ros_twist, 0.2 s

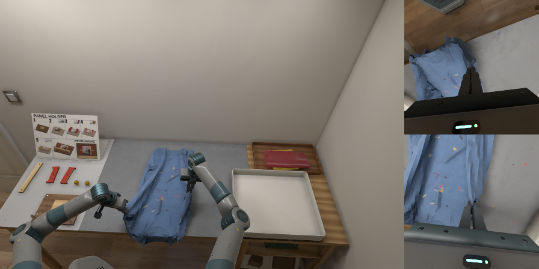R 735 -155 105, 0 16 -99, 9 -98 -16, 7. L 592 165 101, 20 -19 -96, 22 97 -15, 2. Base. Camera -80 -245 1349, 71 2 -70, 5 -100 2

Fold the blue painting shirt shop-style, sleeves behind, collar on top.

right_twist: {linear: {x: -0.001, y: -0.080, z: -0.019}, angular: {x: 0.13, y: 0.02, z: -0.06}}
right_gripper: {position: 0.005}
left_twist: {linear: {x: -0.027, y: 0.083, z: -0.019}, angular: {x: -0.10, y: 0.03, z: 0.04}}
left_gripper: {position: 0.001}
cmd_vel: {linear: {x: 0.000, y: 0.000}, angular: {z: 0.00}}
